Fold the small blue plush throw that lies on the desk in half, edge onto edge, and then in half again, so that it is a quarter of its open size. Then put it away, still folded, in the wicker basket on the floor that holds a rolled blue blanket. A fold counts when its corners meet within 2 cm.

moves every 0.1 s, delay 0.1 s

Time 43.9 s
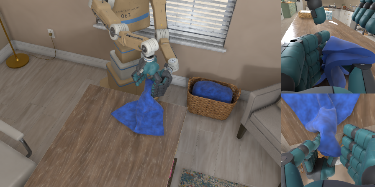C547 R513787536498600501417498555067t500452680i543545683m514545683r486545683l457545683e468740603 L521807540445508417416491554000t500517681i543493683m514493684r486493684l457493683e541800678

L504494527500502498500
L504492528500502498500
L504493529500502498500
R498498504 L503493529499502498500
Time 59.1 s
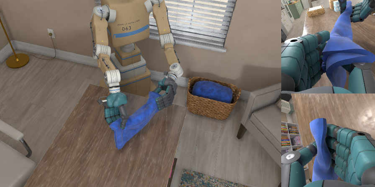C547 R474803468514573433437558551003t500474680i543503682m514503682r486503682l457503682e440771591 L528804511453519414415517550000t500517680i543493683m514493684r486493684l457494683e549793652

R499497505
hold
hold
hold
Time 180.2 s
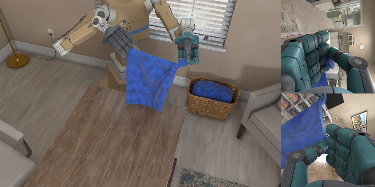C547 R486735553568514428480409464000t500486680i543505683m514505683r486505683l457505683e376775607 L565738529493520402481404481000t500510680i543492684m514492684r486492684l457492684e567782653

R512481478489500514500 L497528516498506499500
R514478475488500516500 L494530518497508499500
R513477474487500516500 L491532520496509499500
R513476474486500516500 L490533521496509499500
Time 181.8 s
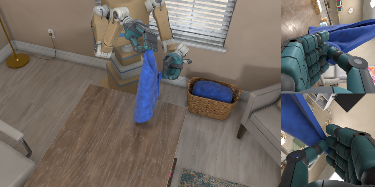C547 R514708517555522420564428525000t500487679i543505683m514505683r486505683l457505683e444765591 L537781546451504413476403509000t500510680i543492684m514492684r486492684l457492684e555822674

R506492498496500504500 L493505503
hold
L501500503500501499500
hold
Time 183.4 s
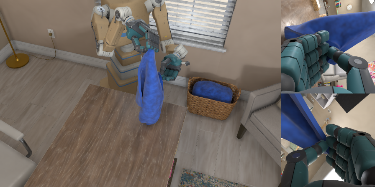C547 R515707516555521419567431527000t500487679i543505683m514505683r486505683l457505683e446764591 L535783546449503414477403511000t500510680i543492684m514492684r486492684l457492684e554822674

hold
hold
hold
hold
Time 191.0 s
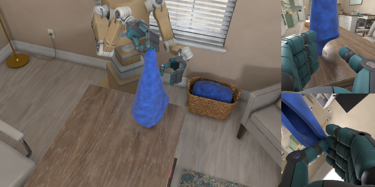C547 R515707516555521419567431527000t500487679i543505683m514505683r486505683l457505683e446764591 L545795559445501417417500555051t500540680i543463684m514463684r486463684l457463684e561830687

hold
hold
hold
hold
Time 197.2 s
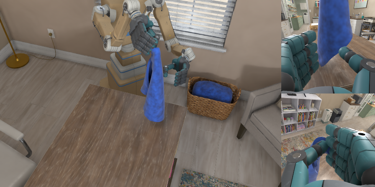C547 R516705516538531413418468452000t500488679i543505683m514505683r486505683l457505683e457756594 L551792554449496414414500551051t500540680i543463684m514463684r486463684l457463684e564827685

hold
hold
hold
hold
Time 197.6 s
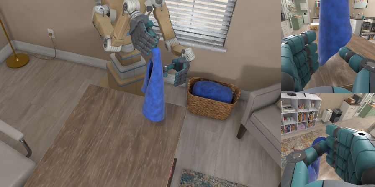C547 R516705516538531413418467452000t500488679i543505683m514505683r486505683l457505683e457756594 L551792554449496414414500551051t500540680i543463684m514463684r486463684l457463684e564827685

hold
hold
hold
hold
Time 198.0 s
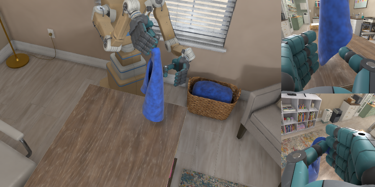C547 R516705516538531413418467452000t500488679i543505683m514505683r486505683l457505683e457756594 L551792554449496414414500551051t500540680i543463684m514463684r486463684l457463684e564827685

hold
hold
hold
hold
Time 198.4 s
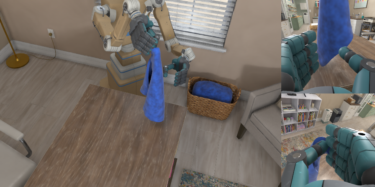C547 R516705516538531413418467452000t500488679i543505683m514505683r486505683l457505683e457756594 L551792554449496414414500551051t500540680i543463684m514463684r486463684l457463684e564827685

hold
hold
hold
hold
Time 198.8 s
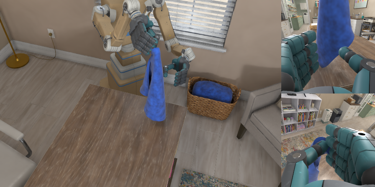C547 R516705516538531413418467452000t500488679i543505683m514505683r486505683l457505683e457756594 L551792554449496414414500551051t500540680i543463684m514463684r486463684l457463684e564827685

hold
hold
hold
hold
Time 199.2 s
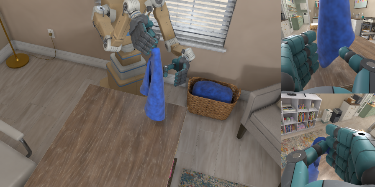C547 R516705516538531413418467452000t500488679i543505683m514505683r486505683l457505683e457756594 L551792554449496414414500551051t500540680i543463684m514463684r486463684l457463684e564827685

hold
hold
hold
hold
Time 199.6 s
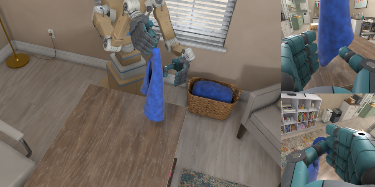C547 R516705516538531413418467452000t500488679i543505683m514505683r486505683l457505683e457756594 L551792554449496414414500551051t500540680i543463684m514463684r486463684l457463684e564827685

hold
hold
hold
hold
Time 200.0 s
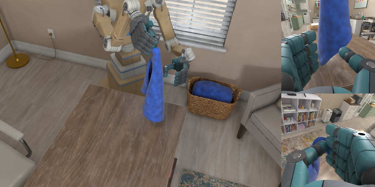C547 R516705516538531413418467452000t500488679i543505683m514505683r486505683l457505683e457756594 L551792554449496414414500551051t500540680i543463684m514463684r486463684l457463684e564827685

hold
hold
hold
hold
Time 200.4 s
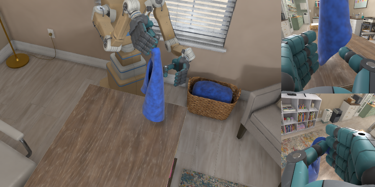C547 R516705516538531413418467452000t500488679i543505683m514505683r486505683l457505683e457756594 L551792554449496414414500551051t500540680i543463684m514463684r486463684l457463684e564827685

hold
hold
hold
hold
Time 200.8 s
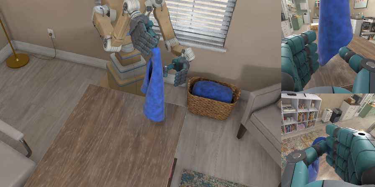C547 R516705516538531413418467452000t500488679i543505683m514505683r486505683l457505683e457756594 L551792554449496414414500551051t500540680i543463684m514463684r486463684l457463684e564827685

hold
hold
hold
hold
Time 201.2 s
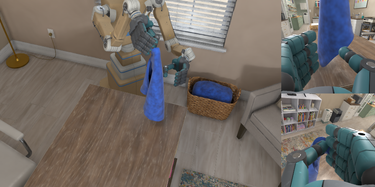C547 R516705516538531413418467452000t500488679i543505683m514505683r486505683l457505683e457756594 L551792554449496414414500551051t500540680i543463684m514463684r486463684l457463684e564827685

hold
hold
hold
hold
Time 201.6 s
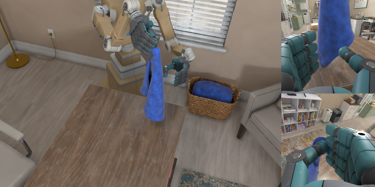C547 R516705516538531413418467452000t500488679i543505683m514505683r486505683l457505683e457756594 L551792554449496414414500551051t500540680i543463684m514463684r486463684l457463684e564827685

hold
hold
hold
hold
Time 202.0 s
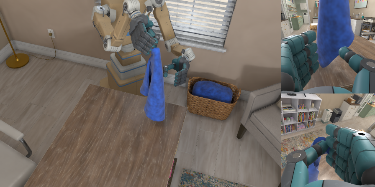C547 R516705516538531413418467452000t500488679i543505683m514505683r486505683l457505683e457756594 L551792554449496414414500551051t500540680i543463684m514463684r486463684l457463684e564827685

hold
hold
hold
hold
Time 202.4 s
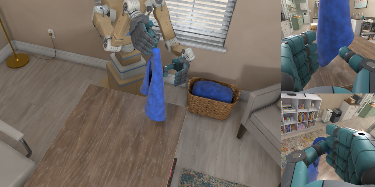C547 R516705516538531413418467452000t500488679i543505683m514505683r486505683l457505683e457756594 L551792554449496414414500551051t500540680i543463684m514463684r486463684l457463684e564827685

hold
hold
hold
hold
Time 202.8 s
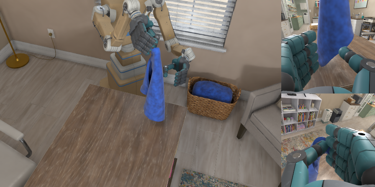C547 R516705516538531413418467452000t500488679i543505683m514505683r486505683l457505683e457756594 L551792554449496414414500551051t500540680i543463684m514463684r486463684l457463684e564827685

hold
hold
hold
hold
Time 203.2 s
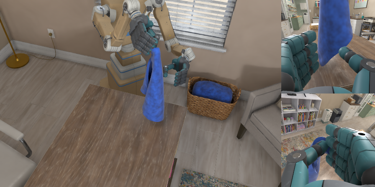C547 R516705516538531413418467452000t500488679i543505683m514505683r486505683l457505683e457756594 L551792554449496414414500551051t500540680i543463684m514463684r486463684l457463684e564827685

hold
hold
R500498503504503497500
R500498505507506493500
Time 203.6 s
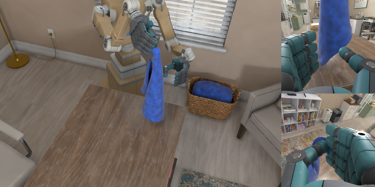C547 R516705516537532413417470453000t500488679i543505683m514505683r486505683l457505683e458755594 L551792554449497414414500551051t500540680i543463684m514463684r486463684l457463684e564827685

R500497506509508492500
R500498506509508492500
R500498506509507492500
R500499505509508492500
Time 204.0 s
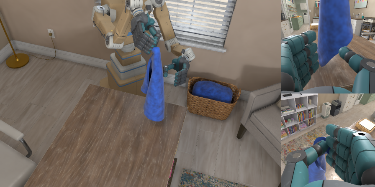C547 R516705518532540414409487460000t500488679i543505683m514505683r486505683l457505683e461750596 L551792554449496414414500551051t500540680i543463684m514463684r486463684l457463684e564827685

R500498505509508492500
R500498506509507492500
R499497506509507492500
R499498505509508492500
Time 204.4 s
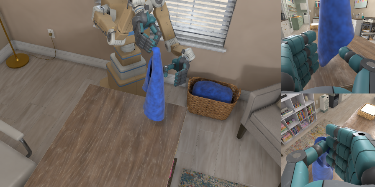C547 R516706519528548417405503470000t500488679i543505683m514505683r486505683l457505683e464745597 L551792554449496414414500551051t500540680i543463684m514463684r486463684l457463684e564827685

R500498505509508492500
R500499505509507492500
R499498506509507492500
R499498505509508492500
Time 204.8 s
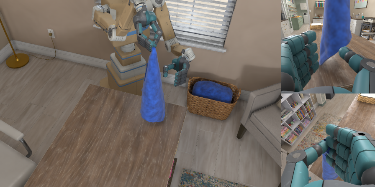C547 R516706521525556421403518483000t500488679i543505683m514505683r486505683l457505683e466738599 L551792554449496414414500551051t500540680i543463684m514463684r486463684l457463684e564827685

R499497505509508492500
R500498506509507492500
R499498505509507492500
R499498505509507492500
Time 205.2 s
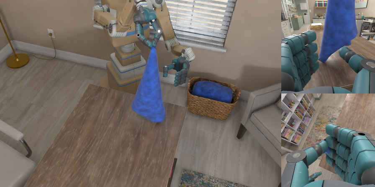C547 R516706522523564427405532497000t500488679i543505683m514505683r486505683l457505683e466731601 L551792554449496414414500551051t500540680i543463684m514463684r486463684l457463684e564827685

R499499505509508492500
R499499505508508492500
R499498505508507492500
R498498506509507492500
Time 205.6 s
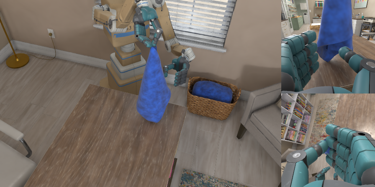C547 R516706523523570433410542513000t500488679i543505683m514505683r486505683l457505683e466725603 L551792554449496414414500551051t500540680i543463684m514463684r486463684l457463684e564827685

R498498506509507492500
R498499505509507492500
R498499505509508492500
R498499506509508492500
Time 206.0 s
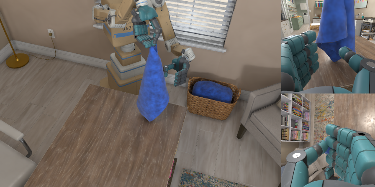C547 R516706525525576440419550530000t500488679i543505683m514505683r486505683l457505683e465718606 L551792554449496414414500551051t500540680i543463684m514463684r486463684l457463684e564827685

R499499507509507492500
R498500506509507492500
R498500506508507492500
R498500506507506493500
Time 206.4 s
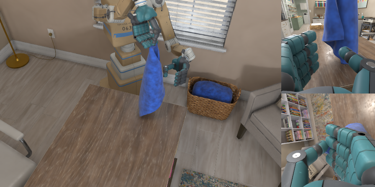C547 R516707527528581448429554545000t500488679i543505683m514505683r486505683l457505683e464712608 L551792554449496414414500551051t500540680i543463684m514463684r486463684l457463684e564827685

R498500505504503496500
hold
R498500504500500500500
hold
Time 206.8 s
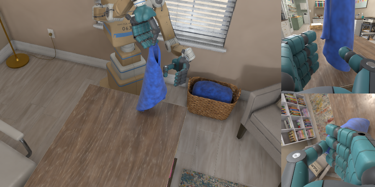C547 R516707527530582450432555549000t500488679i543505683m514505683r486505683l457505683e463711609 L551792554449496414414500551051t500540680i543463684m514463684r486463684l457463684e564827685

hold
hold
hold
hold
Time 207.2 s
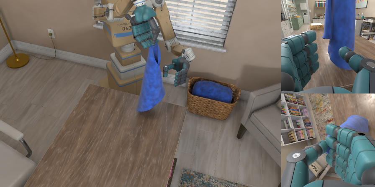C547 R516707527530582450432555549000t500488679i543505683m514505683r486505683l457505683e463711609 L551792554449496414414500551051t500540680i543463684m514463684r486463684l457463684e564827685

hold
hold
hold
hold
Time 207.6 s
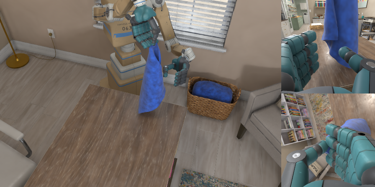C547 R516707527529582450432555549000t500488679i543505683m514505683r486505683l457505683e463711609 L551792554449496414414500551051t500540680i543463684m514463684r486463684l457463684e564827685

hold
hold
hold
hold
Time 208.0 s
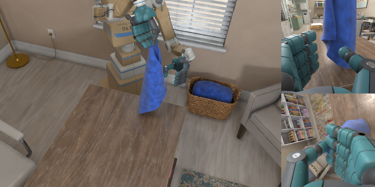C547 R516707527529582450432555549000t500488679i543505683m514505683r486505683l457505683e463711609 L551792554449496414414500551051t500540680i543463684m514463684r486463684l457463684e564827685

hold
hold
hold
hold
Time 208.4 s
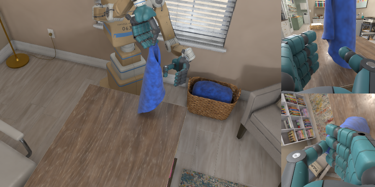C547 R516707527529582450432555549000t500488679i543505683m514505683r486505683l457505683e463711609 L551792554449496414414500551051t500540680i543463684m514463684r486463684l457463684e564827685

hold
hold
hold
hold
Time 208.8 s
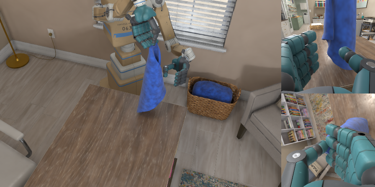C547 R516707527529582450432555549000t500488679i543505683m514505683r486505683l457505683e463711609 L551792554449496414414500551051t500540680i543463684m514463684r486463684l457463684e564827685

hold
hold
hold
hold
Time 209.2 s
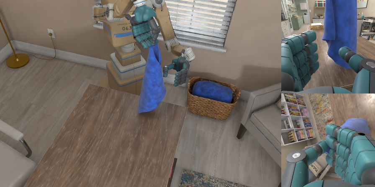C547 R516707527529582450432555549000t500488679i543505683m514505683r486505683l457505683e463711609 L551792554449496414414500551051t500540680i543463684m514463684r486463684l457463684e564827685

hold
hold
hold
hold
